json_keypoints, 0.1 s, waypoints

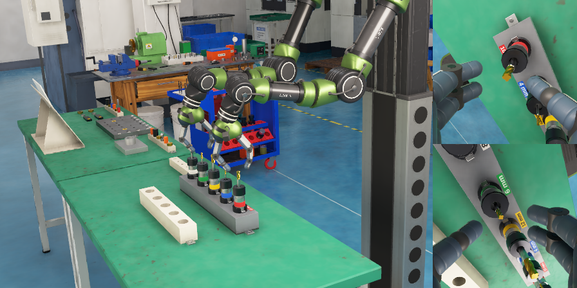R 628 -144 199, -21 8 -98, -91 36 22, 44, tips 0 -31 145, 12 30 147, -12 30 147. L 633 126 207, -18 12 -98, 81 -55 -22, 43, tips 0 30 145, 12 -30 147, -12 -30 146. Base. Camera 1397 1587 781, -41 -86 -29, -89 45 -6
{"right": {"points": [653.1, -153.5, 316.2, 657.1, -155.7, 192.2, 599.5, -133.0, 206.2], "thumb": [0.0, -30.8, 145.2], "index": [11.5, 29.7, 146.8], "middle": [-11.5, 30.0, 146.9]}, "left": {"points": [654.5, 111.7, 324.3, 658.5, 108.6, 200.3, 607.6, 143.5, 213.9], "thumb": [0.0, 30.4, 145.3], "index": [11.5, -30.0, 147.1], "middle": [-11.5, -29.8, 146.5]}, "base": [0.0, 0.0, 0.000]}

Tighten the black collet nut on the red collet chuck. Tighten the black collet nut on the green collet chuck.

{"right": {"points": [652.6, -149.6, 266.9, 658.7, -150.4, 142.9, 598.0, -138.7, 156.0], "thumb": [0.0, -30.9, 145.2], "index": [11.5, 29.3, 146.7], "middle": [-11.5, 30.1, 146.8]}, "left": {"points": [654.2, 111.8, 266.3, 658.9, 109.2, 142.3, 606.6, 141.6, 155.7], "thumb": [0.0, 30.7, 145.4], "index": [11.5, -30.1, 147.1], "middle": [-11.5, -29.2, 146.4]}, "base": [-0.7, 0.0, 0.000]}
